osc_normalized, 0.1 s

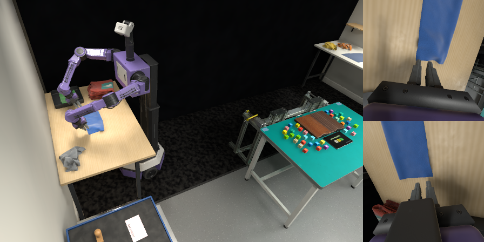R 474 -162 876, -38 19 -91, 91 -11 -40, 16. L 509 126 878, -42 -19 -89, -91 11 40, 16. Base. Camera 761 1651 2219, -47 -60 -65, -83 56 8

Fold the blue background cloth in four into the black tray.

[0.000, 0.000, 0.000, 0.000, 0.000, 0.000, 0.66, 0.000, 0.000, 0.000, 0.000, 0.000, 0.000, 0.66, 0.000, 0.000, 0.000]
